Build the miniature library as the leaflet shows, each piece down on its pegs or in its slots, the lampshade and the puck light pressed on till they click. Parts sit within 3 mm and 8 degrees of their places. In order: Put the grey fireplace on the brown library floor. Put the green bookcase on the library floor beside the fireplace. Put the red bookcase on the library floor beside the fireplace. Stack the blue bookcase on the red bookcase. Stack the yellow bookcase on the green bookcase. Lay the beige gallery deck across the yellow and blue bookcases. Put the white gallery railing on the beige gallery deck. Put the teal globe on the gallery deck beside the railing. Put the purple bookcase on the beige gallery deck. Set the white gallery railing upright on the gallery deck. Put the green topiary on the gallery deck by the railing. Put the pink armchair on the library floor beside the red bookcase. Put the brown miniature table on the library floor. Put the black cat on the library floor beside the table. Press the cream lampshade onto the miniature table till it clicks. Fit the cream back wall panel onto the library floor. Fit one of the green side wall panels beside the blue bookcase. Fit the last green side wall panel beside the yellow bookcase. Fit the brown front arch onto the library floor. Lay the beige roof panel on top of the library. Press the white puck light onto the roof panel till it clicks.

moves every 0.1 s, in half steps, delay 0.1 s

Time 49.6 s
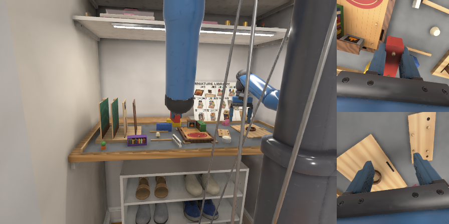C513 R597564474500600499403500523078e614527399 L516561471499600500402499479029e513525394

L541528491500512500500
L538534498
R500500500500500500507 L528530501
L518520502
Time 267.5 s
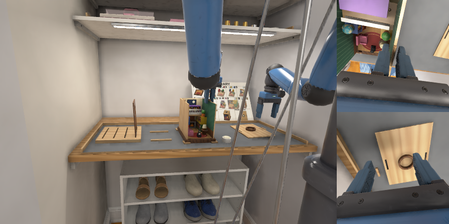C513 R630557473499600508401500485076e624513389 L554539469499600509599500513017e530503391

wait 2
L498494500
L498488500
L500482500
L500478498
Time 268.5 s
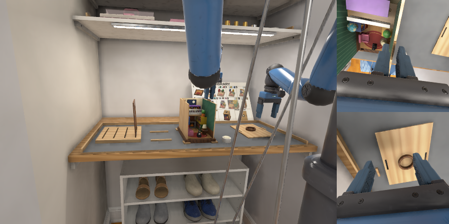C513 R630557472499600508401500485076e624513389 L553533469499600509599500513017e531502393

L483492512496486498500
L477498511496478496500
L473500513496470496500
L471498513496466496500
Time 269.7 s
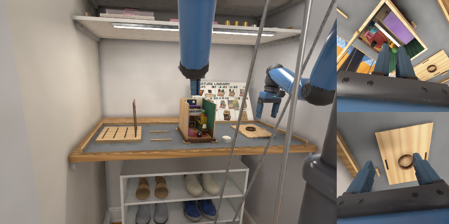C513 R630557472499600508401500485076e624513389 L536530478505600498568498573019e522495404

L469498511493466495497
L469498511496464496500
L467498508497464494500
L464496502499466494500
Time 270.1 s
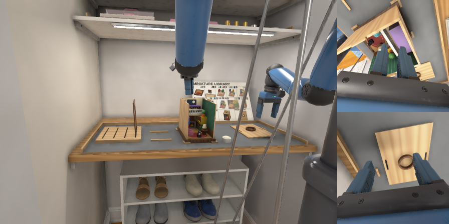C513 R630557472499600508401500485076e624513389 L530530480509600496549499587018e519493406

L461496496499466494500
L459498494499464492500
L457498495501464492500
L457498495501466492504
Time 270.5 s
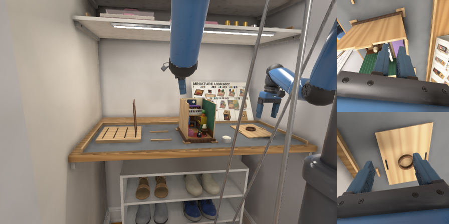C513 R630557472499600508401500485076e624513389 L521530480515599498523498597018e513494404

L457500495501466492500
L457500497501466492500
L457500497501464492497
L457502495501464492500
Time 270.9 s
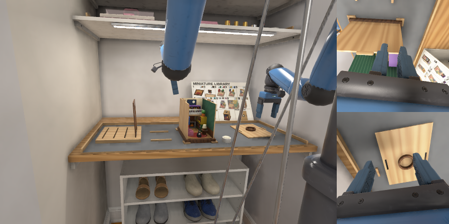C513 R630557472499600508401500485076e624513389 L510529479522597505492496600022e506498400

L459500494501466492500
L459500496501466492500
L459500496499466492500
L459500494499464492500
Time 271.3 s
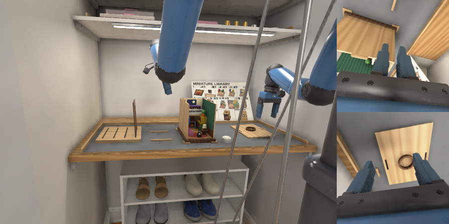C513 R630557472499600508401500485076e624513389 L502530478525596512468497595020e503499397

L459500494501464492500
L459500494501466494504
L459500492503466494500
L463500490503466494500
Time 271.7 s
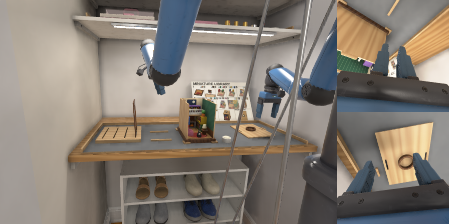C513 R630557472499600508401500485076e624513389 L492530477527594520441499581020e498502392

L464500488506464495500
L466502486508464495500
L466502484508466495500
L464500484506466495500
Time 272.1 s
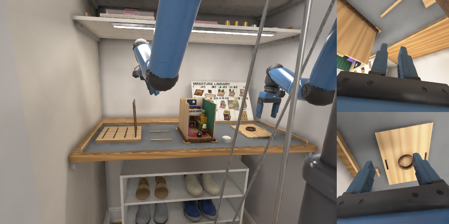C513 R630557472499600508401500485076e624513389 L485530475524592530423499564024e497505387

L464502484506464495500
L466504484508464495503
L466504484508466495500
L464504484506466495500
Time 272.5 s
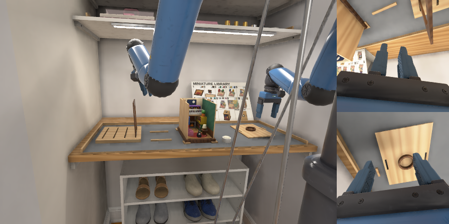C513 R630557472499600508401500485076e624513389 L477531471518589541409500541024e497509380

L464502484506464495500
L464502482508464497496
L464502482508466497500
L464502484508466495500
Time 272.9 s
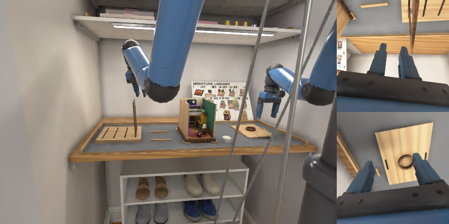C513 R630557472499600508401500485076e624513389 L469531467509587549401502514027e498512373

L468504485506470495506
L472502487504476498500
L481500492502484498500
L489500495502490500500
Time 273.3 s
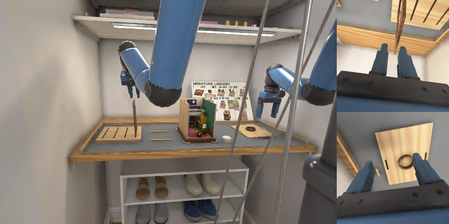C513 R630557472499600508401500485076e624513389 L461532464499584554401505490023e499513369

L496500496502494500500
hold
hold
L500500500
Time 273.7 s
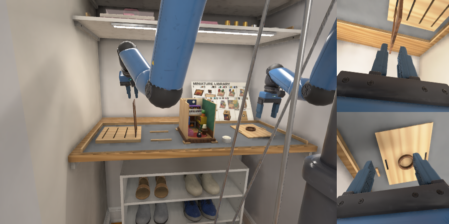C513 R630557472499600508401500485076e624513389 L460532463497584555401505487023e499514368

L500502502
L500506502500500500497
L500508502500500500507
L502508504
L502508504498500500505
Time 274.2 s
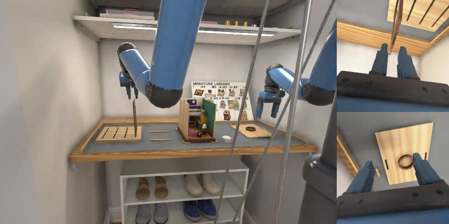C513 R630557472499600508401500485076e624513389 L460533464497584555401505487023e500514368

L500510502
L500510502
L500510502
L500510502
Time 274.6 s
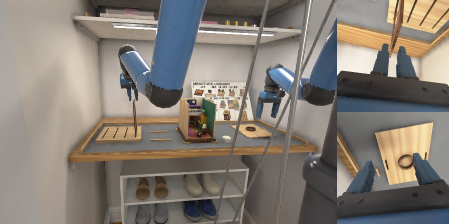C513 R630557472499600508401500485076e624513389 L460535464497584554401505487020e500514368

L500510502
L500510502
L500510500
L502510500
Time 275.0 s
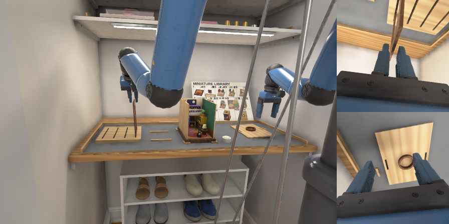C513 R630557472499600508401500485076e624513389 L460538465497584554401505487018e500514368

L502508500
L500504500
hold
L500500500
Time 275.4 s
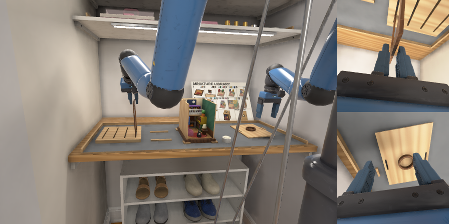C513 R630557472499600508401500485076e624513389 L460540465497584554401505487018e500514367

hold
hold
L500500500500500500493
hold
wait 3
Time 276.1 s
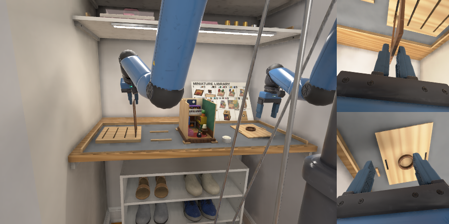C513 R630557472499600508401500485076e624513389 L460540465497584554401505487011e500514367

L500498500500500500496
hold
L500498500500500500497
hold
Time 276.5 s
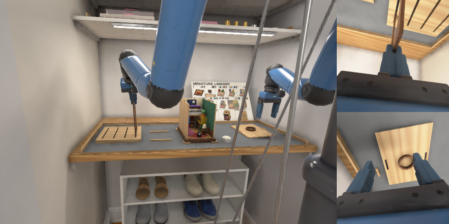C513 R630557472499600508401500485076e624513389 L460540465497584554401505487004e500514367

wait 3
L500496498
L500492500
L502488500
L502486498
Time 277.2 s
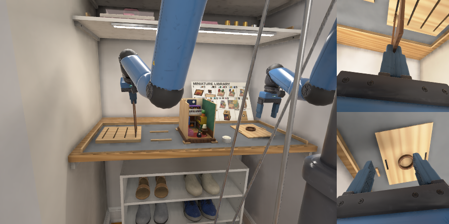C513 R630557472499600508401500485076e624513389 L460539465497584554401505487004e500514368

L500486498
L498486500
L500486500
L502486498
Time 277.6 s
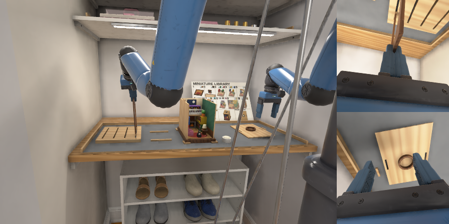C513 R630557472499600508401500485076e624513389 L460536465497584554401505487004e500514369

L506488495
L513490493500504502500
L527492485502512502500
L538496478500520502500
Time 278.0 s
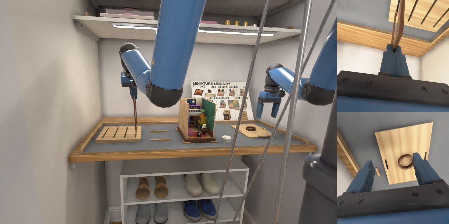C513 R630557472499600508401500485076e624513389 L462533464497584554401505488004e500514368

L547498471500526504500
L555500466500530504500
L557500466500530504500
L555500466500530504500
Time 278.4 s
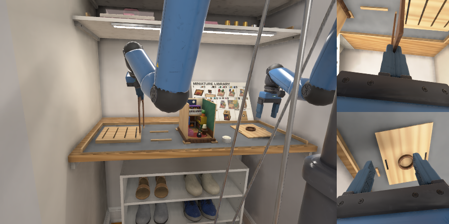C513 R630557472499600508401500485076e624513389 L472533458505584554400502506004e504516362

L550502464500532502500
L542500465500532500500
L536498464500530500500
L534500462500530500500
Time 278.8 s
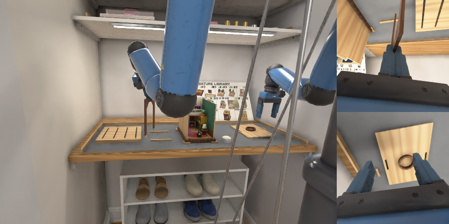C513 R630557472499600508401500485076e624513389 L483533450516584552405500530004e508517356

L534500462500530500500
L534500460500532500500
L532498460500532500500
L532498460498530498500
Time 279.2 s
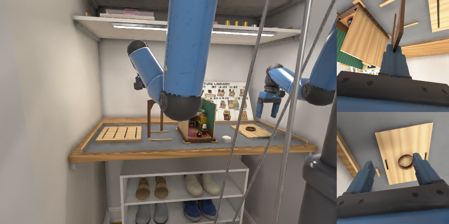C513 R630557472499600508401500485076e624513389 L492533441529584546416499554004e510518350

L532498462498530498500
L535500466500530500500
L541502473500532500500
L548500481500532500500
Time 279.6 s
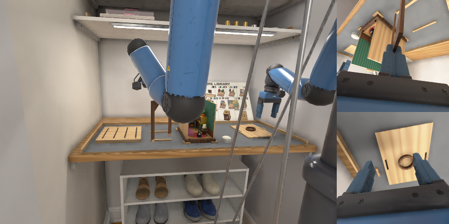C513 R630557472499600508401500485076e624513389 L498533433538584539429500570004e512518348

L551498486500530500500
L553498488498530500500
L553498490498528500500
L554498496500524500500
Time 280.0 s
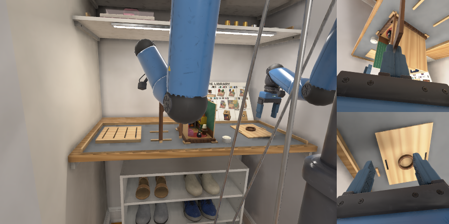C513 R630557472499600508401500485076e624513389 L510533430546584528448500585004e512518348

L559496504
L561496509500504498500
L564496511
L564496513
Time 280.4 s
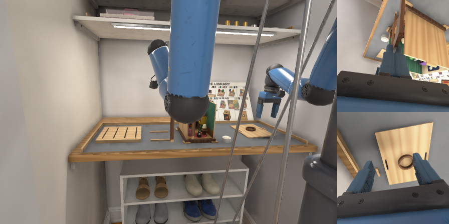C513 R630557472499600508401500485076e624513389 L524532431549584523458500591004e513518348

L562496515
L560496518
L552496518
L542496516
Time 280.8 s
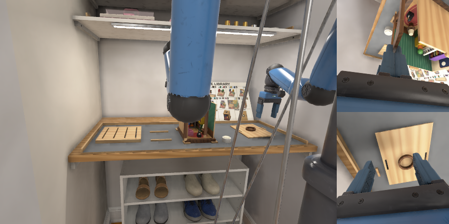C513 R630557472499600508401500485076e624513389 L537532434549584523458500591004e514518350

L528496513
L517498508
L508498503
hold
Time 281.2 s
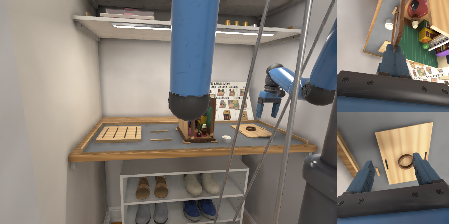C513 R630557472499600508401500485076e624513389 L544531437549584523458500591004e515518352

hold
hold
hold
L498502498500500502500
L496504500
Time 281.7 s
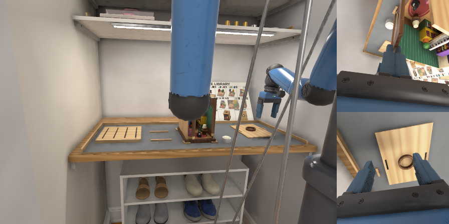C513 R630557472499600508401500485076e624513389 L544531437549584523458500591004e515518353

L496502502
L497500506
L499498510
L499498512
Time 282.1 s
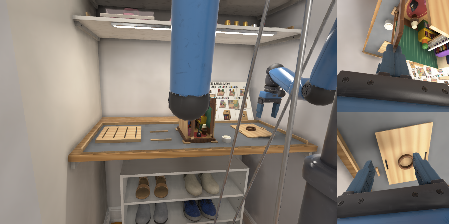C513 R630557472499600508401500485076e624513389 L543532438548584523458500591004e515518353

L499500510
L499500510
L499498510
L499498510
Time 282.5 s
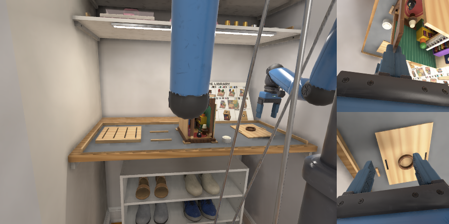C513 R630557472499600508401500485076e624513389 L543532440548584523458500591004e515518355

L499498510
L499498512
L499500512
L499500510
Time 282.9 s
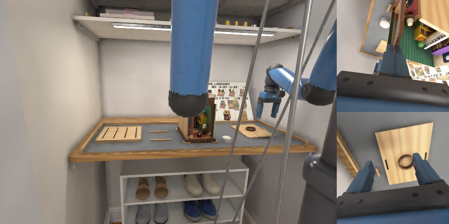C513 R630557472499600508401500485076e624513389 L543531443548584523458500591004e515517358

L499498508
L497500510
L497500510
L497500510
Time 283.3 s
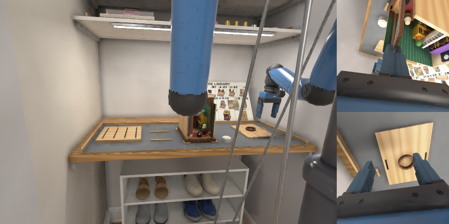C513 R630557472499600508401500485076e624513389 L542531445548584523458500591004e514517360

L497500510
L499500508
L501498506
L500498504502502500500
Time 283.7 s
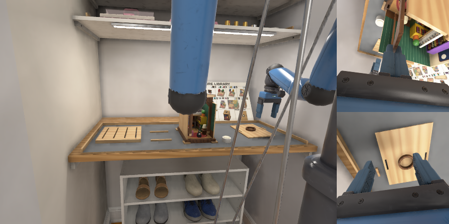C513 R630557472499600508401500485076e624513389 L542532448548584523458500591004e514516362

L500498500502506500500
L500500496500508500500
L501500494500510500500
L501500494500512500500
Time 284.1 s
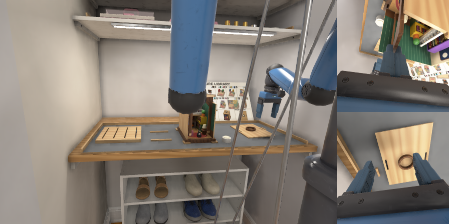C513 R630557472499600508401500485076e624513389 L542531448549584521461499592004e514516363

L501500492500514500500
L501500492500514500500
L501498492500514500500
L499498492498512500500
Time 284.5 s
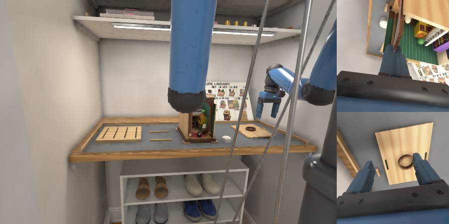C513 R630557472499600508401500485076e624513389 L542532446551584517471499596004e514516364

L499500494498510500500
L502500496500510500500
L501498494500510500500
L501498494500508500500
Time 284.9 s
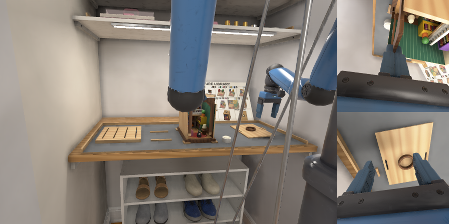C513 R630557472499600508401500485076e624513389 L542532445552584511479500598004e514516366

L502500496500508500500
L502500496500506500500
L500498498500504500500
hold
